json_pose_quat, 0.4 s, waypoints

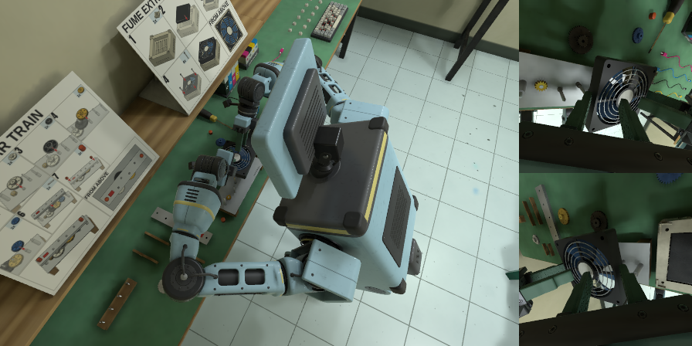R 444 -109 942, 0 55 -83, 1 -83 -55, 42. L 442 -12 943, 1 -53 -85, 1 -85 53, 42. Base. Camera 152 459 1892, 17 -45 -88, -93 -36 0
{"right": {"position": [0.444, -0.109, 0.942], "rotation": [0.290, -0.957, -0.006, -0.002], "gripper": 0.042}, "left": {"position": [0.442, -0.012, 0.943], "rotation": [0.276, 0.961, 0.008, 0.001], "gripper": 0.042}, "base": [0.000, 0.000, 0.000]}

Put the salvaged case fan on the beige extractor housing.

{"right": {"position": [0.443, -0.104, 0.943], "rotation": [0.301, -0.954, -0.007, -0.003], "gripper": 0.040}, "left": {"position": [0.442, -0.017, 0.943], "rotation": [0.288, 0.958, 0.006, 0.001], "gripper": 0.040}, "base": [-0.002, -0.018, -0.013]}
